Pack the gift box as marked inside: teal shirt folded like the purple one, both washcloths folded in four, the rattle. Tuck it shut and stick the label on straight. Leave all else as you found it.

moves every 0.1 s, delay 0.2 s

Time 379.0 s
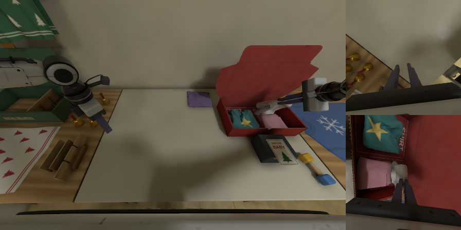C550 R643608362501580560501440580008e635535249 L429606320500600500576500435028e377518269 E500550

R500513488498500500500
R500513487496500500500
R500514487495500501500
R500514487495500501500
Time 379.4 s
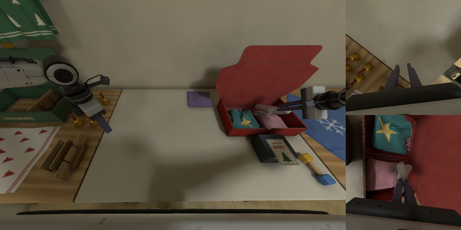C550 R643614356501582558501442582008e635536246 L429606320500600500576500435028e377518269 E500550

R499513487496500500500
R498513486495500500500
R499513485493500500500
R499513485491500500500
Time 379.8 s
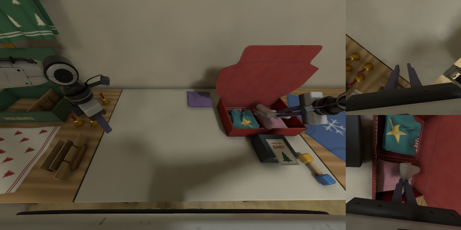C550 R642620351500585552501448585008e636537245 L429606320500600500576500435028e377518269 E500550

R500512486490500500500e498496508
R500511487490501500500
R500508490492500500500
R500506492495500500500
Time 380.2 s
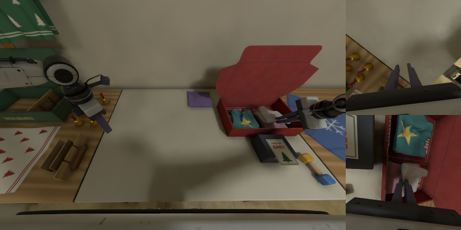C550 R642626344500591541501459591008e635537248 L429606320500600500576500435028e377518269 E500550

R500503496497500500500
hold
hold
hold
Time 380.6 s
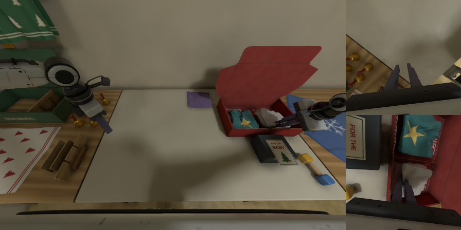C550 R642628342500594535501465594008e635537249 L429607320500600500576500435028e377519269 E500550

hold
R500499499498500500500
R501499499496500500500
R501499498494500500500
R501499498492500500500
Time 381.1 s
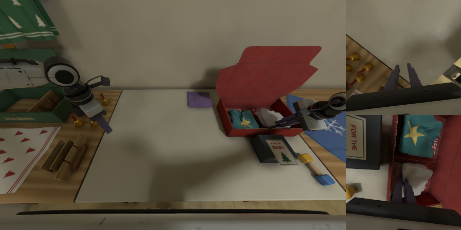C550 R642628341500595532501468595008e634537250 L429607320500600500576500435028e377519269 E500550

R501499498492500500500
R501499497492500500500
R501500496492500500500
R501500496492500500500
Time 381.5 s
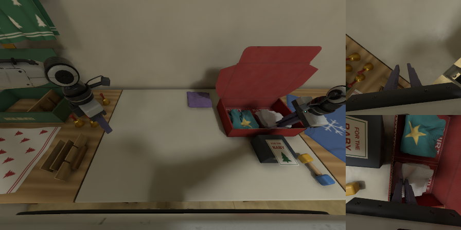C550 R643628340500598521501479598008e632537256 L429607320500600500576500435028e377519269 E500550

R501501496492500499500
R501502497492500499500
R501503496492500500500
R501503496493500500500
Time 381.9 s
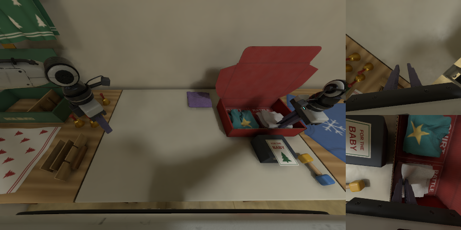C550 R643628339501599510501490599008e629537262 L429607320500600500576500435028e377519269 E500550

R500502497494500500500
R500501498496500500500
R500501499
hold
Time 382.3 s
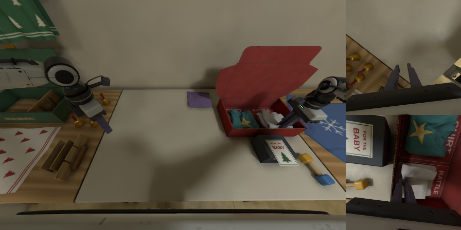C550 R643629338500600502501498600008e627538267 L429607320500600500576500435028e377519269 E500550

R500500499499500500500
hold
R500500500
hold
R500501500500500500505
hold
R500500499500500500512
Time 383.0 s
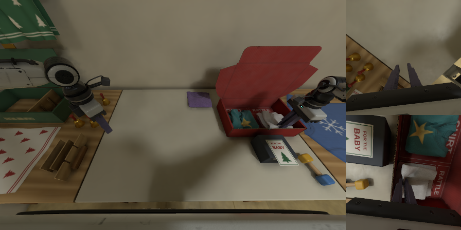C550 R643629338500600502501498600008e627538267 L429607320500600500576500435028e377519269 E500550

hold
hold
hold
hold
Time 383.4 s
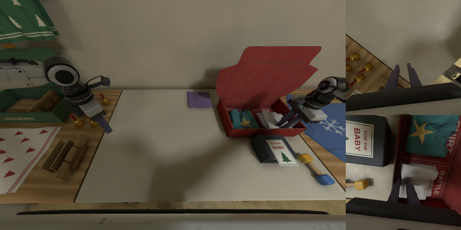C550 R643629338500600502501498600020e627538267 L429607320500600500576500435028e377519269 E500550

hold
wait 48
R500495501e501502498 Le500505499
R501490501
R500484501501500500500
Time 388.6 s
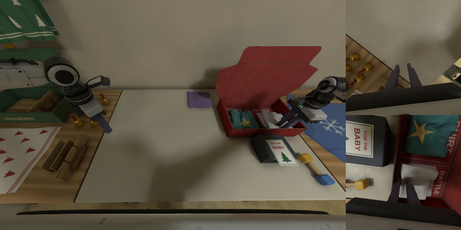C550 R643627338500600502501498600020e627537267 L429606320500600500576500435028e377518269 E500550

R499478502
R500477501502500500500
R500478501503500500500
R500480501504500500500
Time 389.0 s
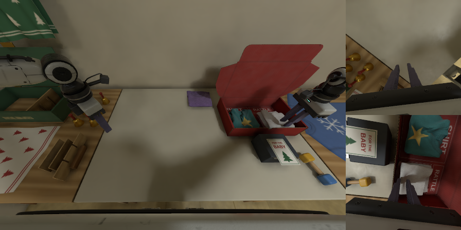C550 R643618338500600505500495600020e629534264 L429605320500600500576500435028e377518269 E500550

R500482501504500500500
R500486500
R499490500501500500500
R500496500501500500500
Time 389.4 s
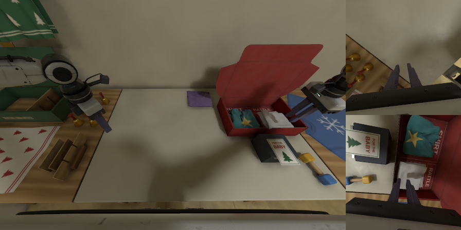C550 R643610339500600510500490600020e631532259 L429605320500600500576500435028e377518269 E500550

R500499500
hold
hold
R496500508500500500504
R491501516499500500500
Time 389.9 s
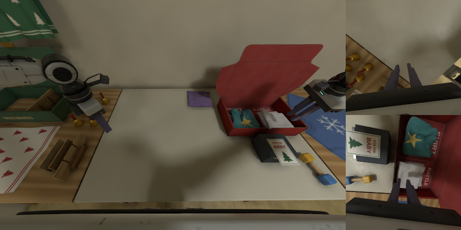C550 R643609339500599511501489599020e631531258 L429605320500600500576500435028e377518269 E500550

R487504522
R486508524499500500506
R487510523499500500500
R489512520499500500503
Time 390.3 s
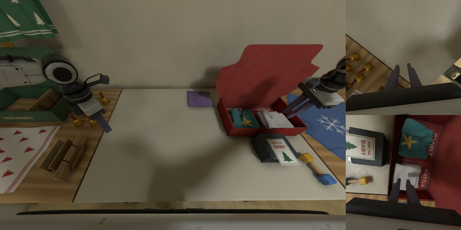C550 R639610346500600509501491600025e626532268 L429605320500600500576500435028e377518269 E500550

R492513515499500500500
R494513510
R495515505
R497518502
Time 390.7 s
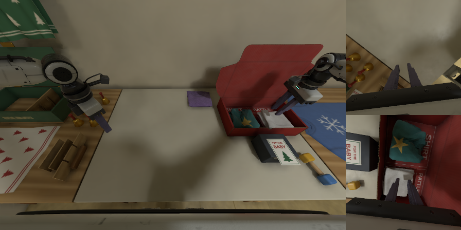C550 R635615354500600507500493600029e620535277 L429605320500600500576500435028e377518269 E500550

R499516501
R499512500
R499506500500500500500
hold
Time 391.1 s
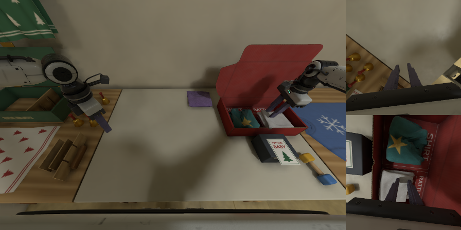C550 R633622355500600507501493600029e618538278 L429605320500600500576500435028e377518269 E500550

hold
hold
R500500500
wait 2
R499502500
R498503501
R498504501
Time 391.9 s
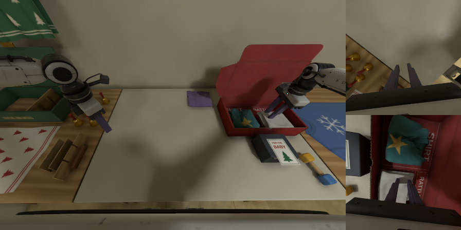C550 R633623355500600507501493600029e618538278 L429605320500600500576500435028e377518269 E500550

R498505500
R498505500
R498505500
R497505500
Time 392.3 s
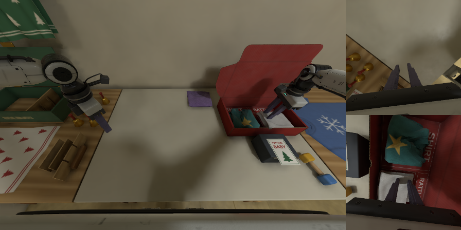C550 R632625355500600507501493600029e618539279 L429605320500600500576500435028e377518269 E500550

R498505500
R498505500
R498505500
R498504500
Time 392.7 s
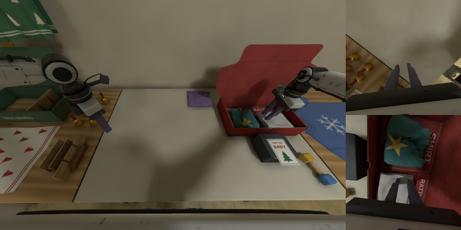C550 R631627355500600507501493600029e618540279 L429605320500600500576500435028e377518269 E500550

R499503500
R499503500
hold
hold
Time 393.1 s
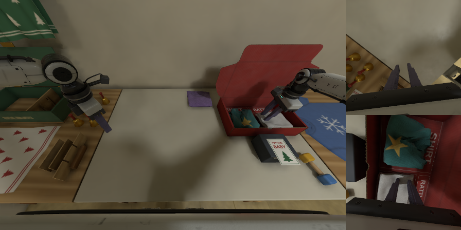C550 R631628355500600507501493600029e617541279 L429605320500600500576500435028e377518269 E500550

R499492499
R500481499
R501469497500502500500e507482493 Le500500500
R502462495500503500500e509479489
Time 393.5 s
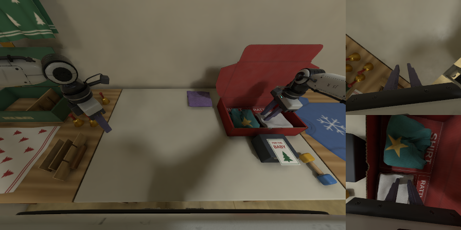C550 R631626355500600507500493600029e618539278 L429605320500600500576500435028e377518269 E500550

R504460489501505500500e514480482
R506464484501507500500
R507476481501510500500
R507489481502512499504
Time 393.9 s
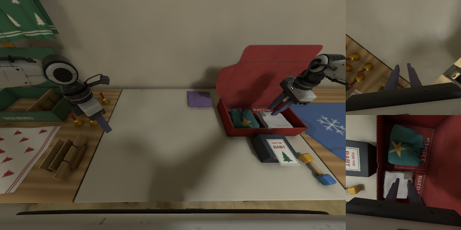C550 R632610351501600509506491599029e624530270 L429605320500600500576500435028e377518269 E500550

R509496478503514499500
R511497476503515499500
R513498473502516499500
R514498472502516499500
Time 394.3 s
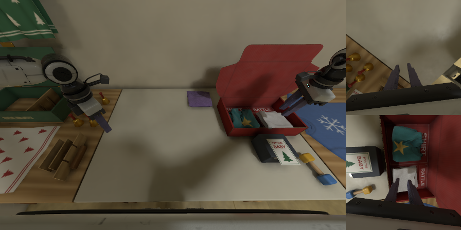C550 R636605342505599512525487596033e631529257 L429605320500600500576500435028e377518269 E500550

R514499471503515499500
R514499471503515499500
R513499471502515499500
R511499472502515499504
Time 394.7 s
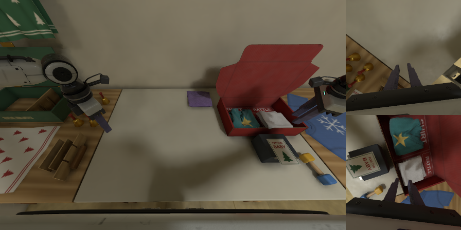C550 R642604329510598515547482587033e636532243 L429605320500600500576500435028e377518269 E500550

R509500473502515499500
R508501474502516498500
R507503475502516497500
R507506475501515497500
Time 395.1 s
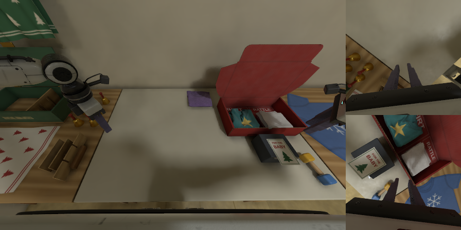C550 R646604317515598516565478573037e638536230 L429605320500600500576500435028e377518269 E500550

R507508476501515497500
R505511476502515497500
R504513475502515497500e497510481
R504515475501515497500
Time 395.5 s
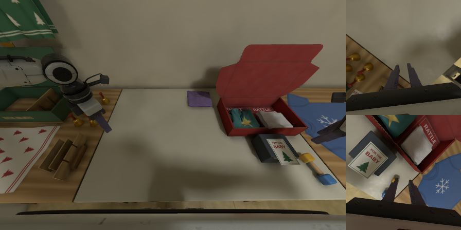C550 R649607306524596514579473554037e638539221 L429605320500600500576500435028e377518269 E500550

R504517477501515497500
R504518477501515497504
R503516479502514498500
R502515481502513498500
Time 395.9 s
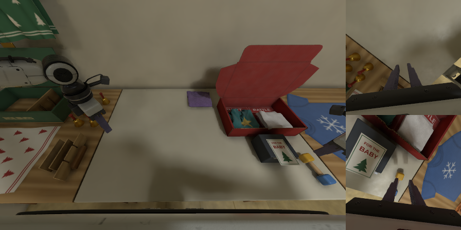C550 R651614296531595510588467534037e637542214 L429605320500600500576500435028e377518269 E500550

R501513485501510498500
R500509490500507499504
R499505495
hold
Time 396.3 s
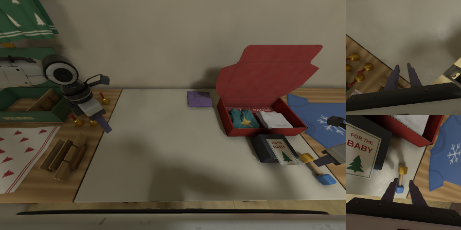C550 R652620288535593507592464517041e636542211 L429605320500600500576500435028e377518269 E500550

hold
hold
R500500500500500499503
hold
R500500500500500500500
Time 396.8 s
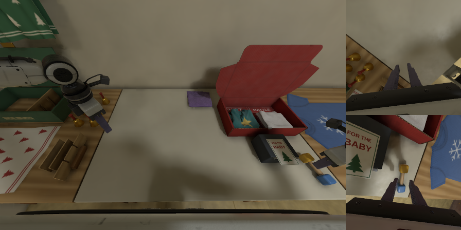C550 R652621288536593506592464516041e636542211 L429605320500600500576500435028e377518269 E500550

hold
R500500500500500500494
R500501500
R501503500
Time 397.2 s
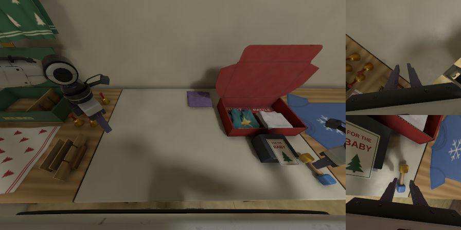C550 R652621288536593506592464516044e636542211 L429605320500600500576500435028e377518269 E500550

R502505500500501500497
R501505500
R501505500
R501505500
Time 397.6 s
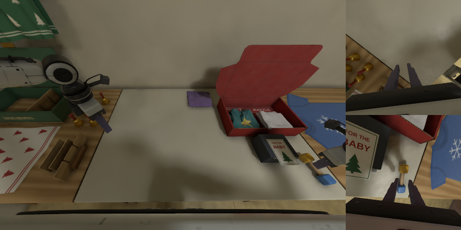C550 R652623288536593505592464515035e636542211 L429605320500600500576500435028e377518269 E500550

R501505500
R501505500
R502505500501501501503
R502506500
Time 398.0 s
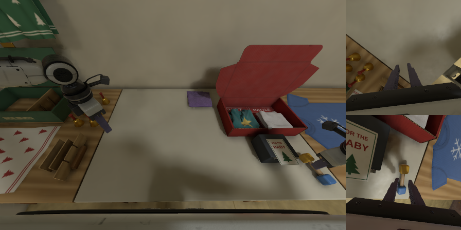C550 R653625288536593505592464515035e636542212 L429605320500600500576500435028e377518269 E500550

R502506500
R502505500500500500495
R501505500
R501506500
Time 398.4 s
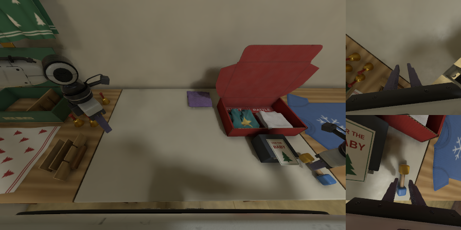C550 R654627288535593506592464514038e636542212 L429605320500600500576500435028e377518269 E500550

R502506500500501500505
R502505500
R502505500
R502506500
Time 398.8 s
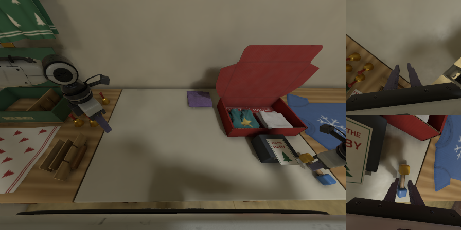C550 R654630288535593505592464513033e637541214 L429605320500600500576500435028e377518269 E500550

R502506500
R502506500
R502505501
R502505501
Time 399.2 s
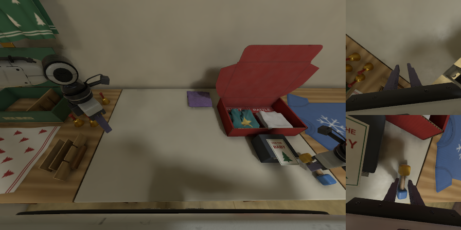C550 R655632288535593505592464513033e637541215 L429605320500600500576500435028e377518269 E500550

R502505500
R502504500
R501501500
hold
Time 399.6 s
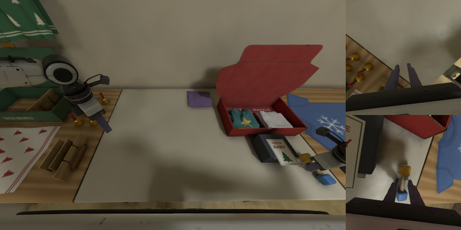C550 R656634288535593505592464513033e637540216 L429605320500600500576500435028e377518269 E500550

hold
R500500500500500500468
hold
hold
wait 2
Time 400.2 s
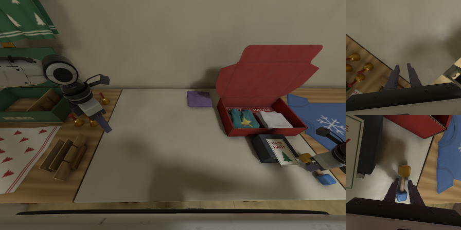C550 R656634288535593505592464513020e637540216 L429605320500600500576500435028e377518269 E500550

hold
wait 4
R500491501500500500514
R499481501500499500493
R499473501500499499493
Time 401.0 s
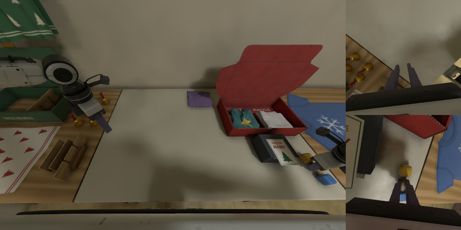C550 R656633288535593505592464514015e637540215 L429605320500600500576500435028e377518269 E500550

R499468503500499499473
R498464510500495499500
R500502500500500500500
hold
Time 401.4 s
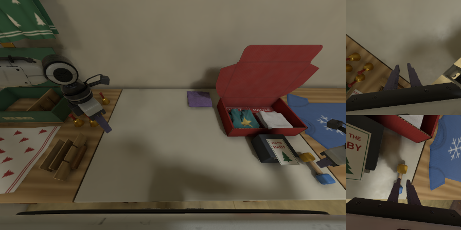C550 R655619290536593507591463517000e636541212 L429605320500600500576500435028e377518269 E500550

R502510496
hold
hold
R500501500500501502514
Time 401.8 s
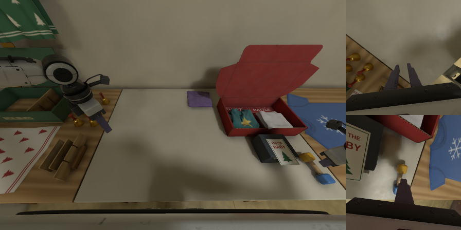C550 R656624289536593506592463515000e637540212 L429605320500600500576500435028e377518269 E500550

R500502499499502505519
R499502499499503507500
R499502499499504508530
R499503499499504508500
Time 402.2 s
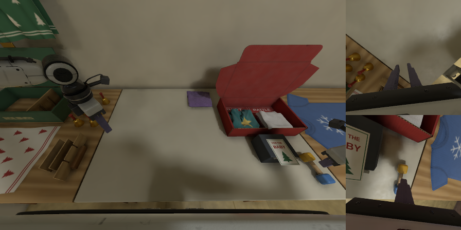C550 R656624288530595504594470512008e637540213 L429605320500600500576500435028e377518269 E500550

R499503500499503508505
R499501500499502506500
R500500500499502504500
hold
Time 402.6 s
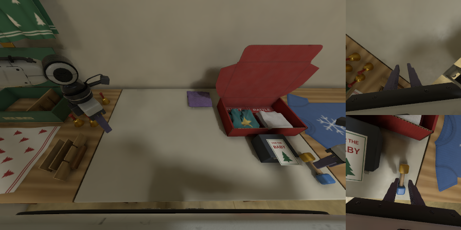C550 R655625288519598502598481508034e637540214 L429605320500600500576500435028e377518269 E500550

hold
hold
R500501500
R500504500
R501505500
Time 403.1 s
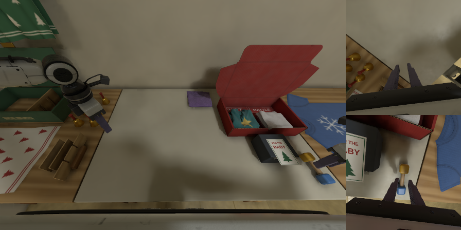C550 R655625288518598501598482507034e637540215 L429605320500600500576500435028e377518269 E500550

R501505500
R501506499
R501506499
R501506500
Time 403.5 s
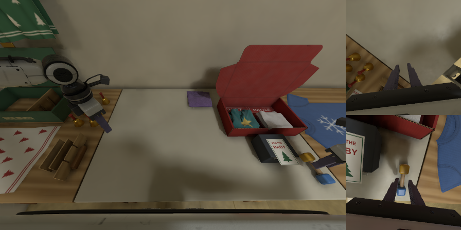C550 R656628288518598501598482507034e637540216 L429605320500600500576500435028e377518269 E500550

R501505501
R501505500501500500503
R501505500
R501506500
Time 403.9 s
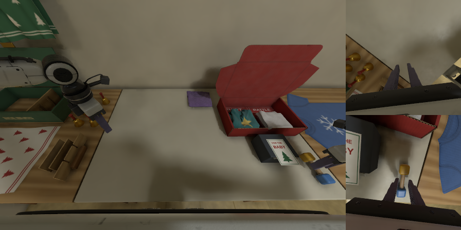C550 R656630288518598501598482507034e637539216 L429605320500600500576500435028e377518269 E500550

R501506500500500500496e500502503
R501505500e500503502
R501505501e500502502
R501505501
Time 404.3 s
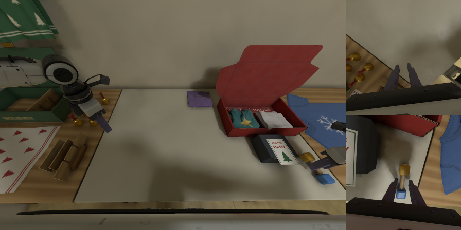C550 R657633288518598501598482507034e637540217 L429605320500600500576500435028e377518269 E500550

R501505501
R500506500
R500506499
R501505500500500500503
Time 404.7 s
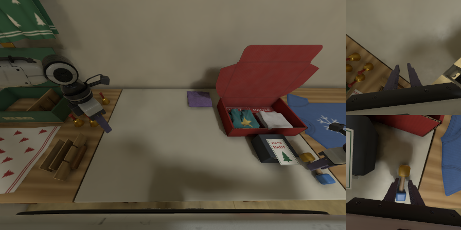C550 R657635288518598502598482507034e637540218 L429605320500600500576500435028e377518269 E500550

R501503500
hold
hold
R500500500500500500496
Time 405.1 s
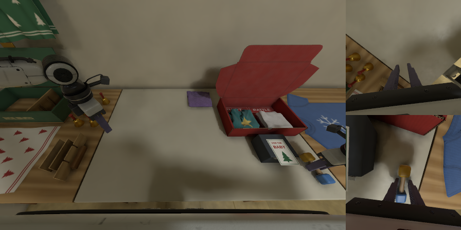C550 R657636288518598502598482507036e638540219 L429605320500600500576500435028e377518269 E500550

hold
hold
R500500500500500500506
hold
hold
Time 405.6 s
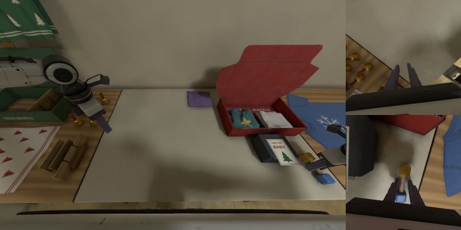C550 R657636288518598501598482507032e637540219 L429605320500600500576500435028e377518269 E500550

R500500500500500500495
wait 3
R500500500500500500495
hold
R500500500500500500495
